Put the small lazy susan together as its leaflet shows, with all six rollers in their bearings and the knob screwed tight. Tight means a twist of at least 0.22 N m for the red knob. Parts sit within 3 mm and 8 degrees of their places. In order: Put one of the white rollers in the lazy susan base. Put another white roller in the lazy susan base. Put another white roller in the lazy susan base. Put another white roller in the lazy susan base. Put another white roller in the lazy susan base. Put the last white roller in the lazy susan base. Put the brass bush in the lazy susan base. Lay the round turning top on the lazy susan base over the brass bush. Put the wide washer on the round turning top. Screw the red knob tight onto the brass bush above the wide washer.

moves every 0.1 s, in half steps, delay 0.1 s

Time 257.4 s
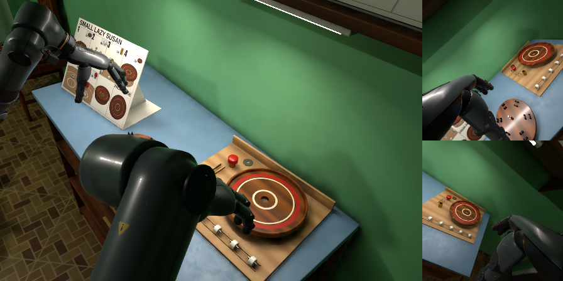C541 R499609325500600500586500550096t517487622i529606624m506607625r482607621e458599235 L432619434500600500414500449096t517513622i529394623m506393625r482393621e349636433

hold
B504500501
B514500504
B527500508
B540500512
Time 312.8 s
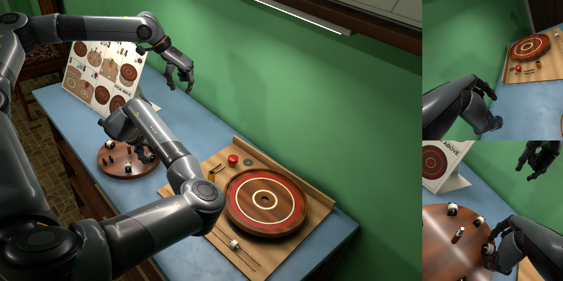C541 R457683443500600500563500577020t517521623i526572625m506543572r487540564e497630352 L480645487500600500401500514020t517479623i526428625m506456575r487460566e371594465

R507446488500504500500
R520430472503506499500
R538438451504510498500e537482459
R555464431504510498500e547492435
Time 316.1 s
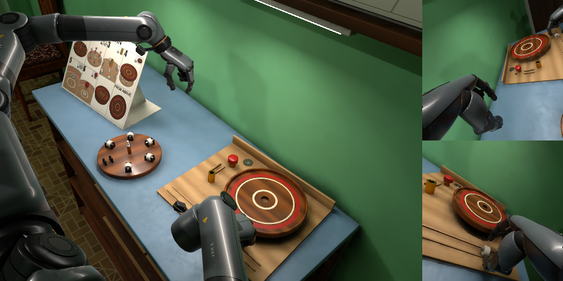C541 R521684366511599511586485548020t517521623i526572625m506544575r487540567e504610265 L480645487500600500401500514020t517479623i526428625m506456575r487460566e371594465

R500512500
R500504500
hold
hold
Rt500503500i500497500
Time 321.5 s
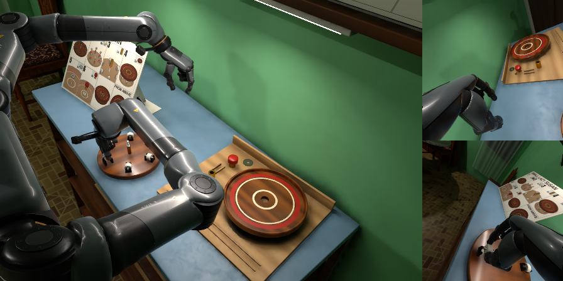C541 R425677439500600500461500592006t517530623i525561625m506545564r487542557e497628354 L480645487500600500401500514020t517479623i526428625m506456575r487460566e371594465

R500514500e501490503
R500516500e501484506
R500516500498500499500e500490504
R500514500e498496503
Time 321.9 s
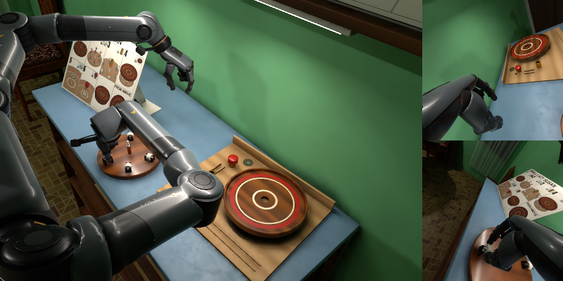C541 R425680440501600501463499593006t517530623i525561625m506545564r487542557e497626355 L480645487500600500401500514020t517479623i526428625m506456575r487460566e371594465

R500510500
R500506500 L500500500
hold
hold
Rt502508498i499492497
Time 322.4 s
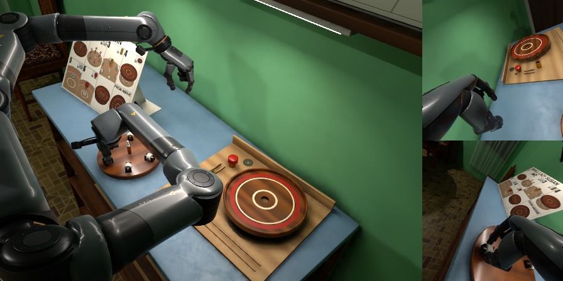C541 R425682440501600500463500593007t517529624i525560625m506545564r487542557e496625355 L480645487500600500401500514020t517479623i526428625m506456575r487460566e371594465

Rt500501500i500499500
Rt500499500i500501500
Rt500499500i500502500
Rt500498500i500502500
Rt500497500i500503500
Rt501492500i501509500m500499504r500499504
R498500499t501490500i501511500m500500506r500498506
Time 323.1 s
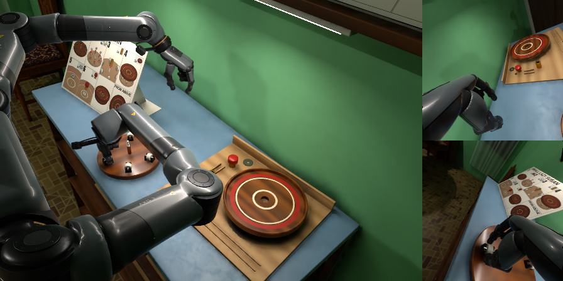C541 R425682440501600500463500593012t516526624i525564625m506545564r487542557e496626355 L480645487500600500401500514020t517479623i526428625m506456575r487460566e371594465

Rt501494500m500500506r500498506
Rm500500506r500499505
Rm500499505r500500504
hold
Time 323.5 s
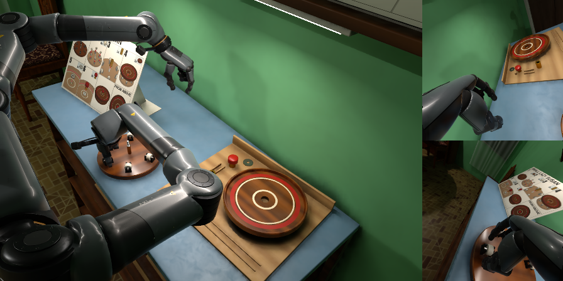C541 R424682440501600500463500593024t517518624i526574625m506545571r487540564e496626355 L480645487500600500401500514020t517479623i526428625m506456575r487460566e371594465

R500486500500502500500m500500502
R501462498500504500500
R517444496500510500500
R543434492500520500500
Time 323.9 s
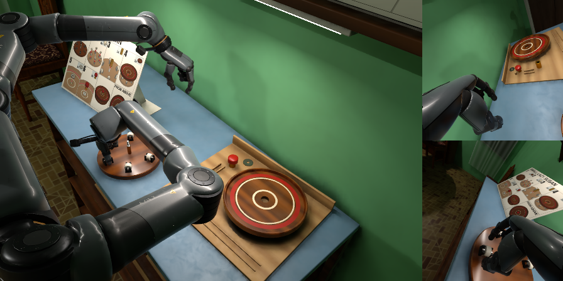C541 R424679440501600500465500593024t517518624i526574625m506544575r487540566e497624355 L480645487500600500401500514020t517479623i526428625m506456575r487460566e371594465

R573444485500528500500
R597470480500530500500
R610490479500530500500e545494436
R614498479500530500500e539502434
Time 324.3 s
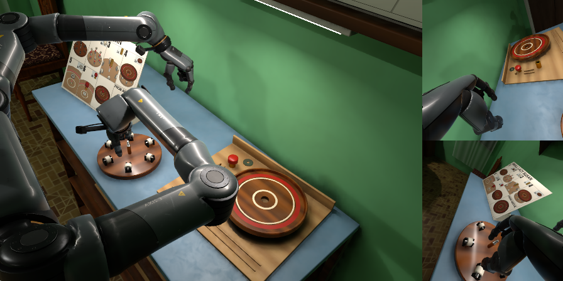C541 R439668437501600501482499598024t517518624i526574625m506544575r487540566e504617348 L480645487500600500401500514020t517479623i526428625m506456575r487460566e371594465

R610500482498530499500
R605500483497528501500
R606500481499528502500
R609500481500530500500
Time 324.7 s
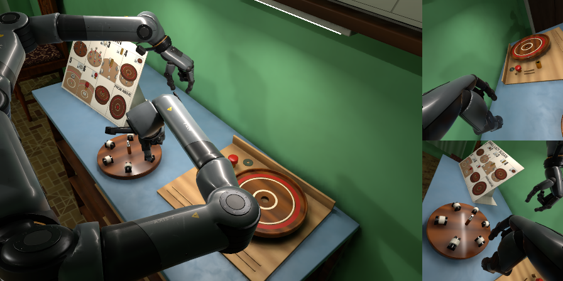C541 R463668433500600500505500600024t517518624i526574625m506544575r487540566e512617334 L480645487500600500401500514020t517479623i526428625m506456575r487460566e371594465

R612498480498530499500
R610498479498530499500
R607502480500530500500
R605508483500530500500
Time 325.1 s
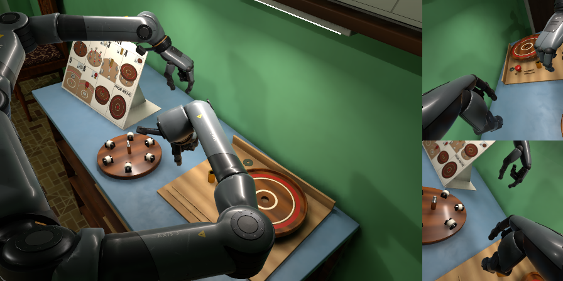C541 R487667428500600500527500596024t517518624i526574625m506544575r487540566e515615323 L480645487500600500401500514020t517479623i526428625m506456575r487460566e371594465

R587520486500526500500
R560534488500522500500
R533538492499516497500
R514532497
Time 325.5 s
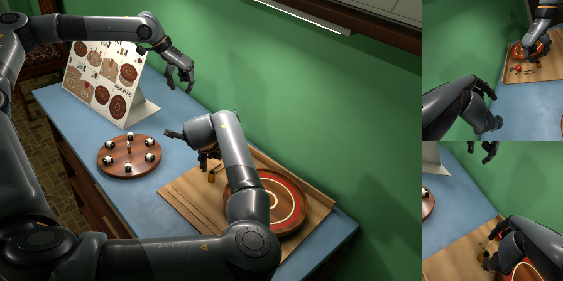C541 R505672425499600500545501589024t517518624i526574625m506544575r487540566e516616317 L480645487500600500401500514020t517479623i526428625m506456575r487460566e371594465

R502520501
R500508500
hold
hold
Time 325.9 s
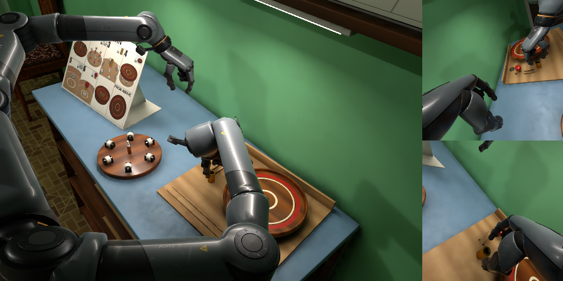C541 R507676425500600500548500588024t517518624i526574625m506544575r487540566e516617317 L480645487500600500401500514020t517479623i526428625m506456575r487460566e371594465

hold
R500504500
R501508498
R501514498
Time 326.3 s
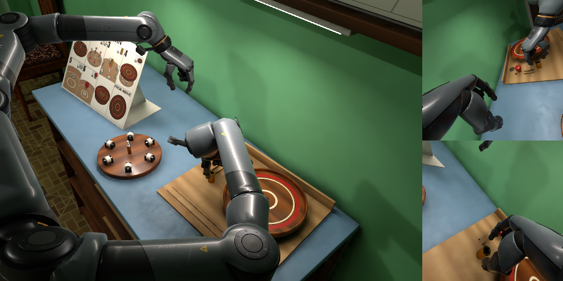C541 R507677425500600500548500588024t517518624i526574625m506544575r487540566e516618317 L480645487500600500401500514020t517479623i526428625m506456575r487460566e371594465

R501518498
R501520498
R500518500
R498512499
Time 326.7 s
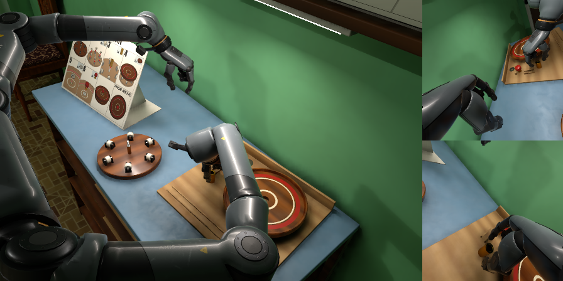C541 R508681424500600500548500588024t517518624i526574625m506544575r487540566e516619316 L480645487500600500401500514020t517479623i526428625m506456575r487460566e371594465

hold
R500500500
hold
Rt500503500i500496500
Rt500505500i500494500
Rt499505500
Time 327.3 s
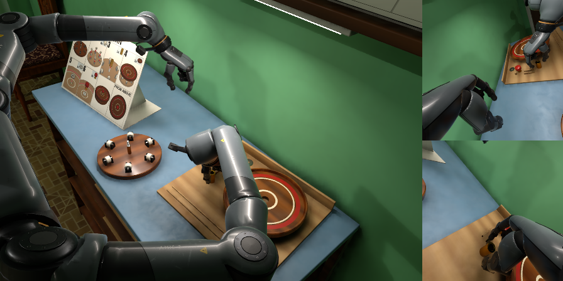C541 R507682424500600500548500588023t517519624i526574625m506544575r487540566e516620317 L480645487500600500401500514020t517479623i526428625m506456575r487460566e371594465

Rt499505500i499494500
Rt500504500i500494500
Rt500505500i499494500
Rt500505500i499494500
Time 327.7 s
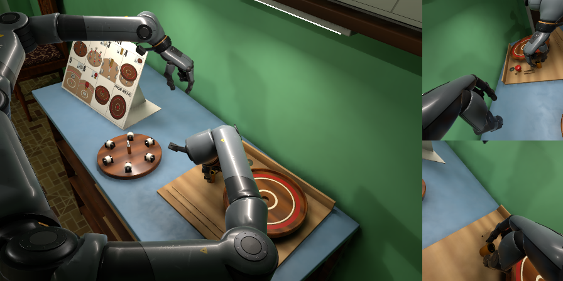C541 R507682424500600500548500588013t517525624i525566625m506544575r487540566e516620317 L480645487500600500401500514020t517479623i526428625m506456575r487460566e371594465

Rt500505500i499494500
Rt500501500i500498500
Rt501506498i500493497m500500499
Rt502512496i499487495m500500497r500500497
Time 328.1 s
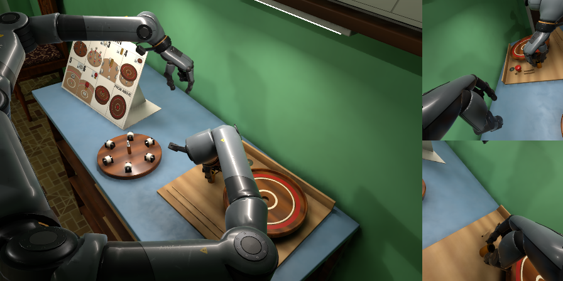C541 R507682424500600500548500588008t516528624i525562626m506544575r487540566e516620317 L480645487500600500401500514020t517479623i526428625m506456575r487460566e371594465

Rt502517495i499484494
R500498500m500500497r500500497
R500494500m500500497r500500497
R500486500t504515496m500500497r500500497
